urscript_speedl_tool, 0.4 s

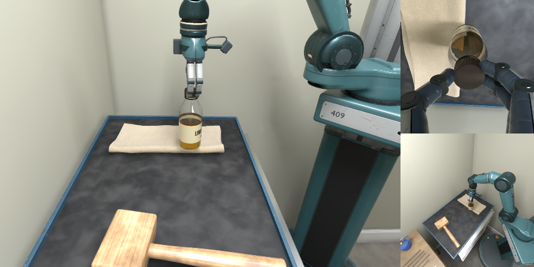R -11 226 613, 0 100 0, 19 0 -98, 24, tips 0 -19 121, 10 19 123, -10 20 123. Camera 1316, 2 50 87, 100 -4 0

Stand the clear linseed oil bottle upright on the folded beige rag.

speedl(in_tool([-0.079, -0.202, 0.016, 0.00, 0.00, 0.00]), a=5)
rq_move(233)
set_thumb([0.000, 0.000, 0.000])
set_index([0.000, 0.000, 0.000])
set_middle([0.000, 0.000, 0.000])
